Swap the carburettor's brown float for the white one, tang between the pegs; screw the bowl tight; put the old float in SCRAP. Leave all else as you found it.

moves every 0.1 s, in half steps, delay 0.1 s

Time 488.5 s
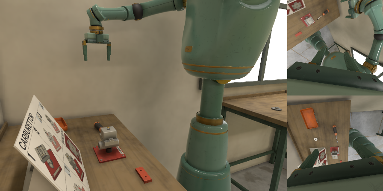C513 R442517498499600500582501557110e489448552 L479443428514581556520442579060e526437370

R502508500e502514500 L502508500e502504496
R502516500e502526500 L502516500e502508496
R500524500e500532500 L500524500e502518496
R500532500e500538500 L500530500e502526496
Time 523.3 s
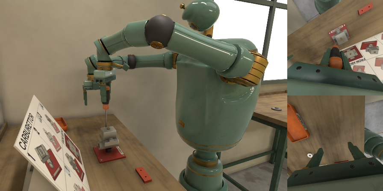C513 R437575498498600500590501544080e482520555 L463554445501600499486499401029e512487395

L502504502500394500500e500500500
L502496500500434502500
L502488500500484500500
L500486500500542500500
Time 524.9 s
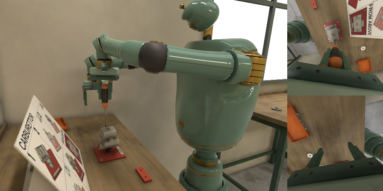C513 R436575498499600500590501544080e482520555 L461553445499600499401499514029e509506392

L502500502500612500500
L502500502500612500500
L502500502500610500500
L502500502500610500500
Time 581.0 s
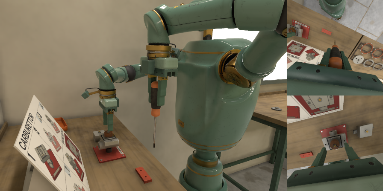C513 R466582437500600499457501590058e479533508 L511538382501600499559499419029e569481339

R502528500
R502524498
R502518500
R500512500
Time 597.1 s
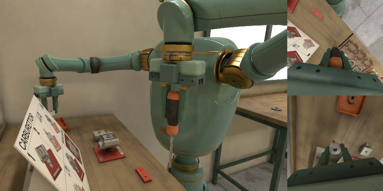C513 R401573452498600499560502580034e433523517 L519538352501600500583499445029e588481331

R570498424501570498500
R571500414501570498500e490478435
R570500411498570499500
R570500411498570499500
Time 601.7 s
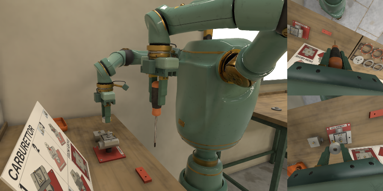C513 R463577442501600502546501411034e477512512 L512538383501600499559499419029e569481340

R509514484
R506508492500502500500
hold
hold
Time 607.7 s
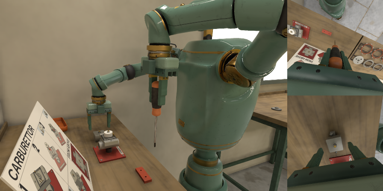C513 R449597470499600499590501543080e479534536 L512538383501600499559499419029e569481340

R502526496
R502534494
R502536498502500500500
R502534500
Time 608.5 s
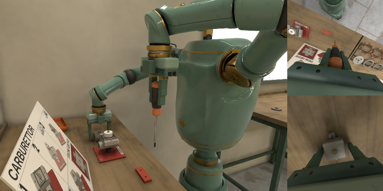C513 R449609468499600500590500543080e481540533 L512538383501600499559499419029e569481340

hold
hold
R500498502500500500469
hold
hold
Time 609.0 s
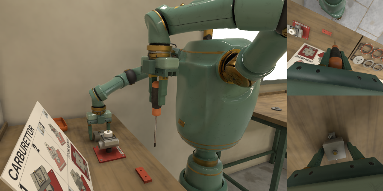C513 R449609468499600500590500543059e481541533 L512538383501600499559499419029e569481340

hold
R502498500
R502494500
R502486500
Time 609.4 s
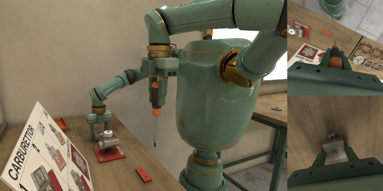C513 R449609468499600500590500543055e481541533 L512538383501600499559499419029e569481340

R500476500
R500462500
R502444500
R502426498
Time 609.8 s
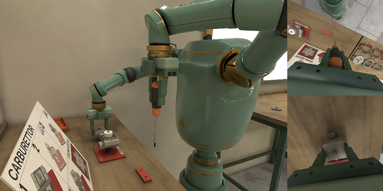C513 R449602468499600500590501543055e480538534 L512538383501600499559499419029e569481340

R504412494
R509406484
R515410469
R526428451
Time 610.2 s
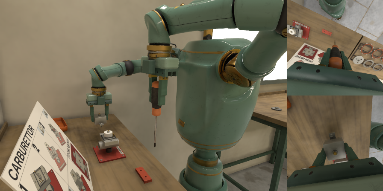C513 R450583466499600500590501543055e477528534 L512538383501600499559499419029e569481340

R538454433
R545478418
R547494412498500500500
R543502421
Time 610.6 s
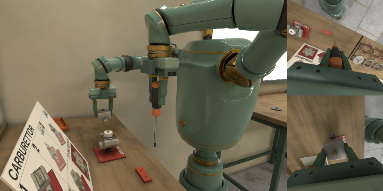C513 R458575450499600501590500543055e476520522 L512538383501600499559499419029e569481340

R534508437
R523510457
R513510478
R508506492
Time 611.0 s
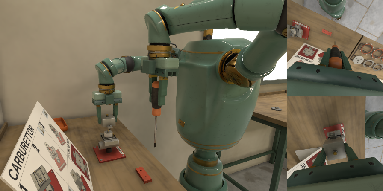C513 R465577437499600500590501543055e477521510 L512538383501600499559499419029e569481340

hold
hold
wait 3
R500502502
R500508502
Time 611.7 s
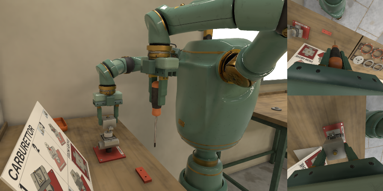C513 R465577437499600500590501543055e478521509 L512538383501600499559499419029e569481340

R502516500
R502522500
R502524500
R502522500
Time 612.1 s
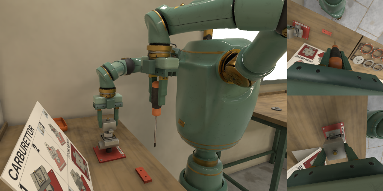C513 R465581437499600500590501543055e478524509 L512538383501600499559499419029e569481340

R500522502
R500520502
R500514502
R502510500
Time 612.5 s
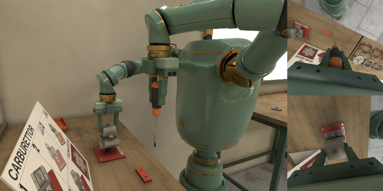C513 R465586437499600500590501543055e479527509 L512538383501600499559499419029e569481340

R502506500
R502504500
R500502500
R498502498
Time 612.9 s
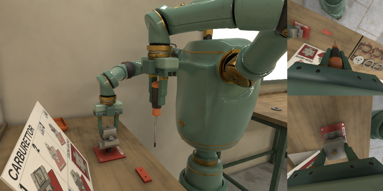C513 R465588437499600500590501543055e479528509 L512538383501600499559499419029e569481340

R502502496
R506500498
R508500502
R506500508
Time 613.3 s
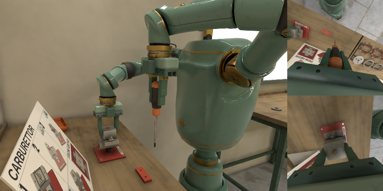C513 R466589436499600500590501543055e479529508 L512538383501600499559499419029e569481340

R502498508
R498498510
R496498506
R492500504
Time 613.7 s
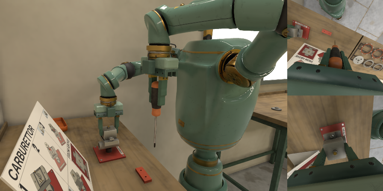C513 R466589437499600499590501544055e479529510 L512538383501600500559499419029e569481340

R492500500
R494500496502500502500
R502500496
R504500496
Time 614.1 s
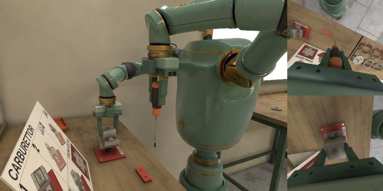C513 R465589437500600500590500543055e479529508 L512538383501600499559499419029e569481340

R506500500
R506500506
R502500506
R498502504
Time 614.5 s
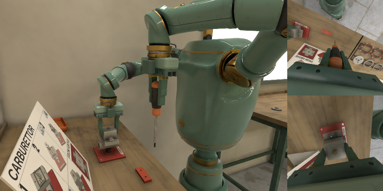C513 R466589437498600500590502543055e479529509 L512538383501600500559499419029e569481340

hold
hold
hold
hold
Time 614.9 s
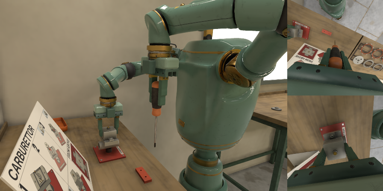C513 R466589437499600500590501543055e479529509 L512538383501600500559499419029e569481340

R500500502502500500519
hold
hold
hold
R500494500
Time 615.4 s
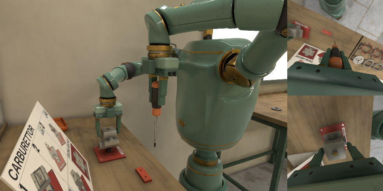C513 R465590437499600500590500543074e479529508 L512538383501600499559499419029e569481340

R502488500
R502478502
R500466504500504500500
R496458508500514500500
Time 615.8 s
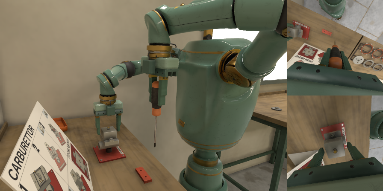C513 R466586437499600500590501543074e479527509 L512538383501600499559499419029e569481340

R491454516500526500500
R487460528500540500500
R483468539500552500500
R479478545500562500500 L496498506
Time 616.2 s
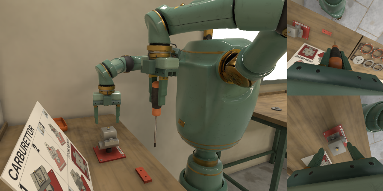C513 R463577442499600500598501519074e477520512 L512538383501600500559499419029e569481340

R476486549500568500500 L487500516500496500500
R476494553500568500500 L471500533500492500500
R474498555500568500500 L454500552500490500500
R474500555500568498503 L438502570500486502500
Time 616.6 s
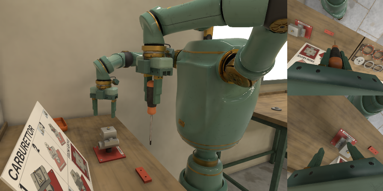C513 R457575455499600501592501462074e476514525 L506538390502600499563498422029e560476345

R474500553500568498500 L425502583500484502500
R476500553500568500500 L419500589502482502500
R476500553500568500496 L419500593502482502500
R476498553500568500495 L421502591502482502500
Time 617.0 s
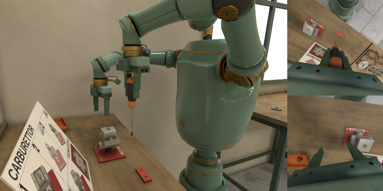C513 R452575465500600501565501424077e476511532 L491539407502600500572498430029e545472356

R474498553500568500500 L421502587500482502500
R474498555500568500500 L429510578500484502500
R476498555500568500500 L442522564502486504500
R476498553502568500500 L463532543502490504500
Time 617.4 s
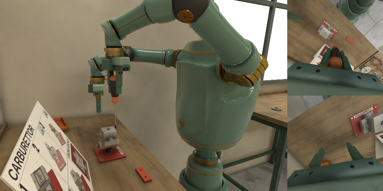C513 R446575478500600500518500402072e477508541 L474541425502600500580498440029e528471376

R476498551502568500500 L483538523
R476498549500566500500 L494534508
R476498551500568500500 L498524504
R478498549500564500503 L500514502
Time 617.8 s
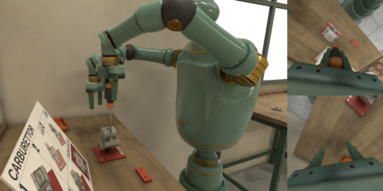C513 R441575489501600501466501406072e479506548 L470549429501600500582500442029e522476382

R483498543500554500500 L502504500
R487498532500542500495
R491498522500528502500
R496500512500514502500
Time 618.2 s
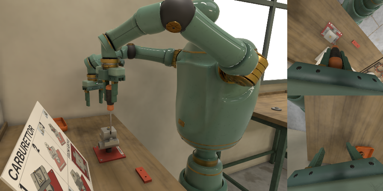C513 R437575498501600500433501426070e481504553 L470550430501600500582500442029e522477382

R500500504500504500500
hold
hold
hold
hold
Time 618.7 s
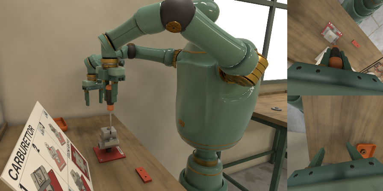C513 R437575499501600500430501428070e481504554 L470550429501600500582500442029e522477382

L502504498
R500498500 L504510496
L504512498
L502512500
L502510500
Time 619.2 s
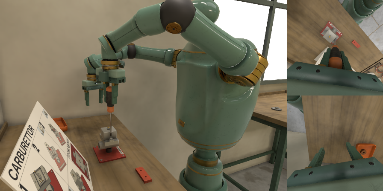C513 R437575499501600500430501428070e481504553 L471552429501600500582500442029e522478381

L502510500
L502508500
L502508500
hold
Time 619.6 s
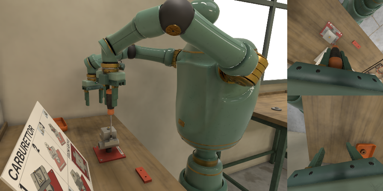C513 R437575499501600500430501428070e481504553 L471554429501600501582500442029e521479381

L500506500
R500500500
hold
hold
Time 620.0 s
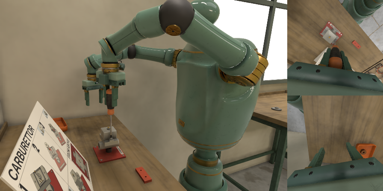C513 R437575499501600500430501428070e481504553 L471554429501600500582500442029e521479381

L502506500500546500500
L502506500500594500500
L500506498500610498500
L500506498500612498500
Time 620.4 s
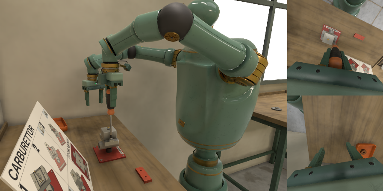C513 R437575499501600500430501428070e481504553 L471554429501600500548499412029e520482379

L502506498500612500500
L502506500500612500500
L500506500500612498500
L500506500500612498500
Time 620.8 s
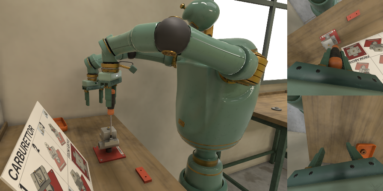C513 R437575499501600500430501428070e481504553 L471554428500600499465499406029e518492375

L502506500502614500500
L502506500502614500500
L502506500500612500500
L502506500500612498500
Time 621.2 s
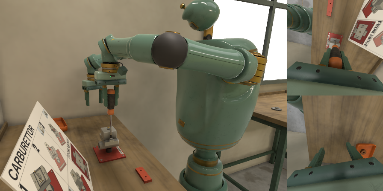C513 R437575499501600500430501428070e481504553 L470554428499600499406499465029e517500373

L500506500500612498500
L502508500500612500500
L502506500502612500500
L502506500500612498500
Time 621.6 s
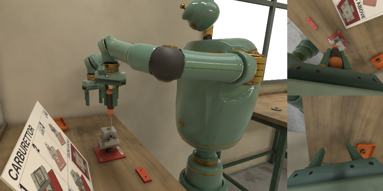C513 R437575499501600500430501428070e481504553 L469554428498600499412499548029e516508373

L502506500500612498500
L502506500500612500500
L504506500500612500500
L502506500500612498500
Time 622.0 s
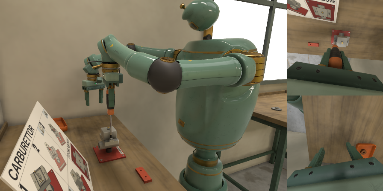C513 R437575499501600500430501428070e481504553 L469554429498600500478499598029e515516375

L502508500500612498500e498532510
L502506500500606498500e500516504
L502498500500566500500
L502490500500514498500
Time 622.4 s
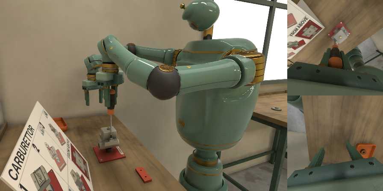C513 R437575499501600500430501428070e481504553 L470554429499600501553500585029e515521376

L502490500500456498500
L502494500500412500500
L502496500500394500500
L500496500500390500500
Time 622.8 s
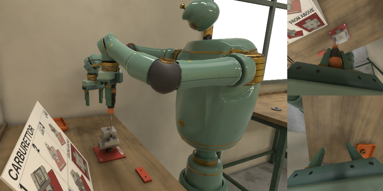C513 R437575499501600500430501428070e481504553 L469553429500600501514499599029e515517375

L500498500500388500500e504468494
L500498500500390500500
L502498500500390500500
L502498498500390500500
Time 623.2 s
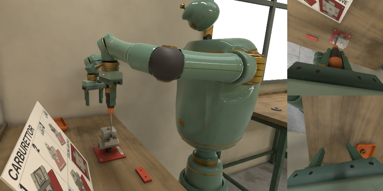C513 R437575499501600500430501428070e481504553 L469553428499600500434500576029e516508374

L500498498500390500500e504466500
L500498500500390500500
L502498500500388500500
L502496500500388500500
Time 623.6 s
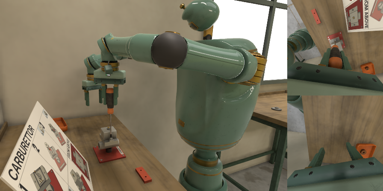C513 R437575499501600500430501428070e481504553 L470553428499600499400499500029e517500373

L502498500500390500500
L502498500500390500500
L502498500500390500500
L502498500500390500500
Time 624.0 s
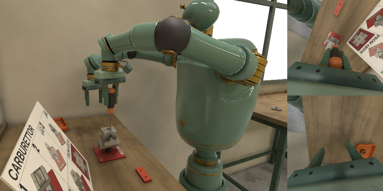C513 R437575499501600500430501428070e481504553 L470553428500600499435499424029e519491375

L502498502500390500500
L502498500500390500500
L502498500500390500500
L502496500500390500500e507472516
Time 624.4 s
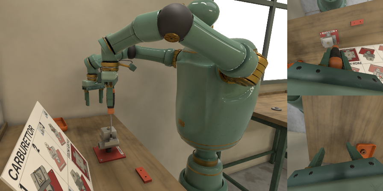C513 R437575499501600500430501428070e481504553 L471553428501600499514499401029e520483378

L502496500500388500500e506482508
L502500500500396500500e500498502
L502508500500438500500
L502514500
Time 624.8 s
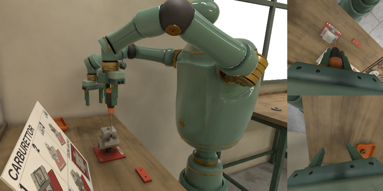C513 R437575499501600500430501428070e481504553 L471553429502600500580499440029e521479381

L502512500500498502500
hold
hold
hold
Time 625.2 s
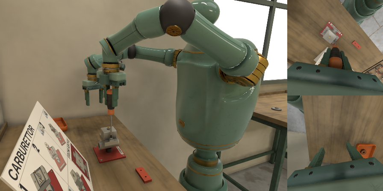C513 R437575499501600500430501428070e481504553 L471554429500600501582500443029e521479380

L502506500500548498500
L502506500500596498500
L502506498500612498500
L502506498500614498500
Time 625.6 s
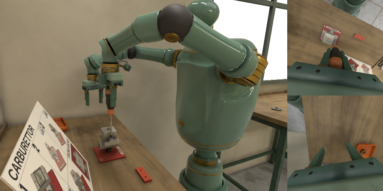C513 R437575499501600500430501428070e481504553 L471554429501600500549500413029e520483378

L502506500500614500500
L502506498500614500500
L500506498500614498500
L500506500500614498500
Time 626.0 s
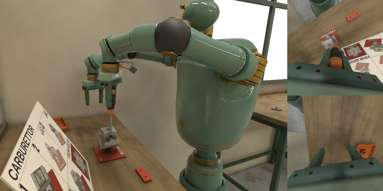C513 R437575499501600500430501428070e481504553 L471554428500600499465499406029e518492375

L502506500500612500500
L502506500500614500500
L500506500500614500500
L500506500500614500500
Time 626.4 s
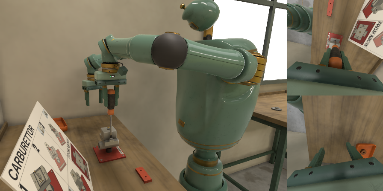C513 R437575499501600500430501428070e481504553 L470554428499600499406499465029e517501373

L500506500500612500500
L502506500500612500500
L502506500502614500500
L502506500502614500500e496552506
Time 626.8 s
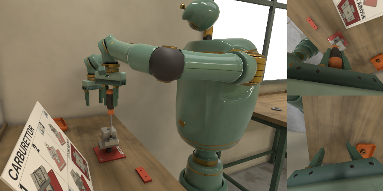C513 R437575499501600500430501428070e481504553 L469554428499600499412499547029e516509374

L502506500500614498500
L502506500500614498500
L502506500502614500500
L502506500502614500500
